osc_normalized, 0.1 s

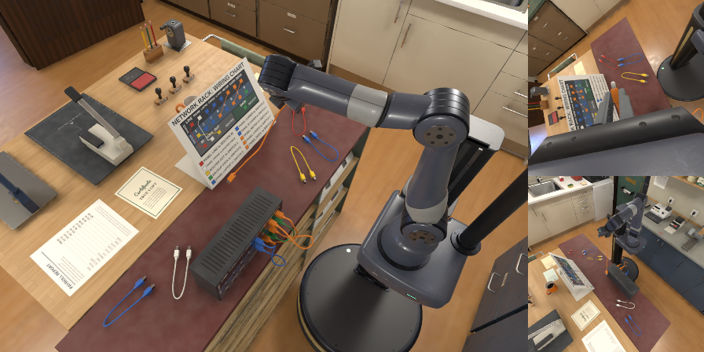R 54 -444 1327, -57 -14 -81, 12 96 -25, 13. Base. Camera 697 -90 2005, -47 -33 -82, -57 82 0

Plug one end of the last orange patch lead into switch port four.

[0.040, 0.033, 0.064, -0.010, 0.025, 0.070, 0.99, 0.000, 0.000, 0.000]
